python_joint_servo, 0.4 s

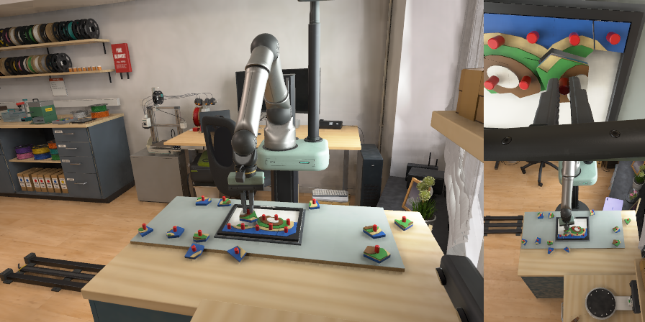R joints 2 40 -5 104 5 36 -16, 552 -47 78, 0 0 -100, 12 -99 0, 11. Torso joints 593. Base. Camera 1441 170 544, -92 -24 -31, -23 97 -6
arm.servo_j([0.026, 0.697, -0.084, 1.821, 0.089, 0.625, -0.287])
arm.gripper.move(0.011)
torso.move(0.593)
base.move(0.000, 0.000, 0.000)

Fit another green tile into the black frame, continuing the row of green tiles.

arm.servo_j([0.030, 0.705, -0.080, 1.822, 0.093, 0.615, -0.288])
arm.gripper.move(0.000)
